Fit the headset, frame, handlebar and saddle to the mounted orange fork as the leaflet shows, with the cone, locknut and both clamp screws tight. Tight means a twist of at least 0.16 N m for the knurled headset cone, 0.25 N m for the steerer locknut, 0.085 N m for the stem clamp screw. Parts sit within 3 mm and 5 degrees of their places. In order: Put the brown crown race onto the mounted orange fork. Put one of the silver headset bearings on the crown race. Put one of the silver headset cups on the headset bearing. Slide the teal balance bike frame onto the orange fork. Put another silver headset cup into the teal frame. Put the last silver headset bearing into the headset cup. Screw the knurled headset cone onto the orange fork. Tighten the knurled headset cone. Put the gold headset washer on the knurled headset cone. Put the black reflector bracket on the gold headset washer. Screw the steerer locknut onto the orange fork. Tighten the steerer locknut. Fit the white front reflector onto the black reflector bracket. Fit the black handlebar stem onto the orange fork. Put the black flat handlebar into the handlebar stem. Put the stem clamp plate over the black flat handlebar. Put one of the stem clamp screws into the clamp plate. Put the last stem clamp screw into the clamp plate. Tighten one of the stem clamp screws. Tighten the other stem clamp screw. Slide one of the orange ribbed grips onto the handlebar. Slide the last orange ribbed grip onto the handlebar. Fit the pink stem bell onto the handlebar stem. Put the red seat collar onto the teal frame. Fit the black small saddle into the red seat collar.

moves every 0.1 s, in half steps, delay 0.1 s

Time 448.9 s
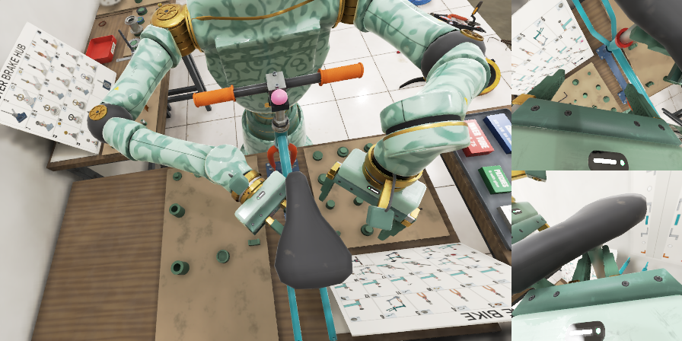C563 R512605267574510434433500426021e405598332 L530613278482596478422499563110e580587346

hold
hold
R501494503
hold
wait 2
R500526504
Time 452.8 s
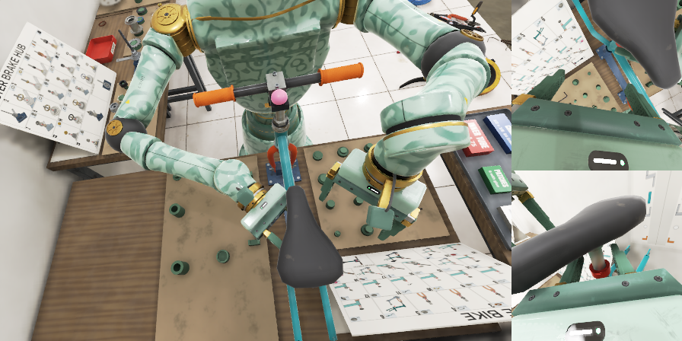C563 R511621268574510434433500425050e404610334 L530613278482596479422499563110e580587346

R446490551
R448492552500500500500
R449492550e444490534
R453494548e448490534
R458494541e456492533
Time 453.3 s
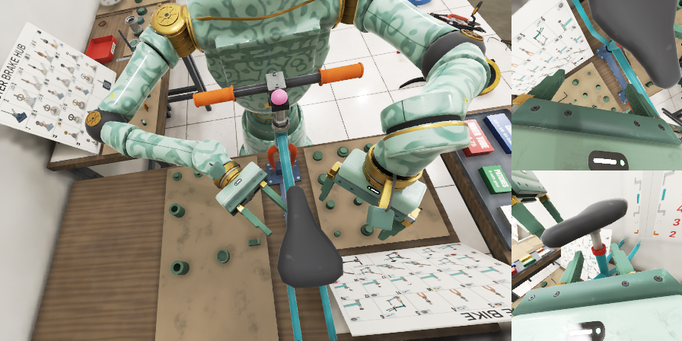C563 R497619281574511433433500426050e389609342 L530613278482596479422499563110e580587346

R475498526
R492498512
hold
hold
hold
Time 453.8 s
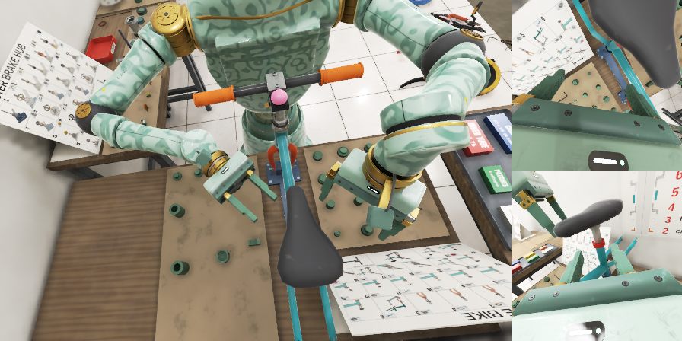C563 R491618286574510433433500426050e383608347 L530613278482596479422499563110e580587346

hold
hold
hold
hold
hold
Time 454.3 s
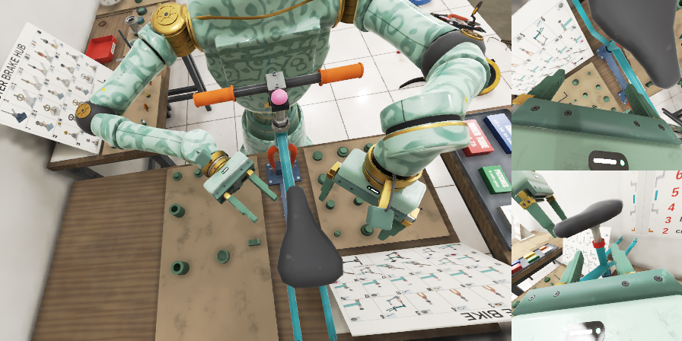C563 R491618286574510433433500426050e383608347 L530613278482596478422500563110e580587346

hold
hold
